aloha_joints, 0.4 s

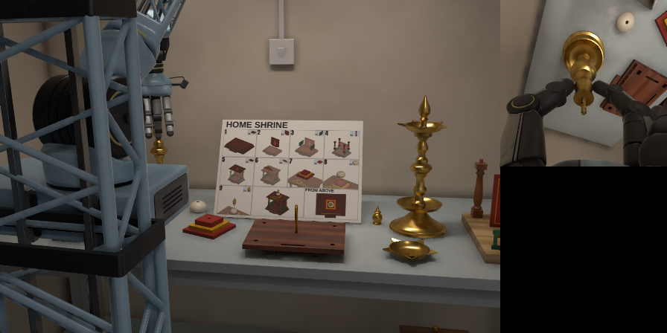R joints 9 47 42 86 -34 60 -166, 777 225 236, 0 0 -100, -89 -46 0, 27, tips 0 -26 176, 30 125 157, 0 24 178, -30 121 160. Torso joints 554. Camera -702 -481 521, 93 26 -25, 26 -96 -2
[0.154, 0.819, 0.727, 1.503, -0.597, 1.051, -2.900, 0.18, 0.000, -0.026, 0.176, 0.030, 0.125, 0.157, 0.000, 0.024, 0.178, -0.030, 0.121, 0.160, 0.554]

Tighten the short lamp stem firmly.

[0.154, 0.819, 0.728, 1.503, -0.597, 1.051, -2.900, 0.06, 0.000, -0.015, 0.173, 0.030, 0.113, 0.166, 0.000, 0.011, 0.174, -0.030, 0.112, 0.168, 0.554]
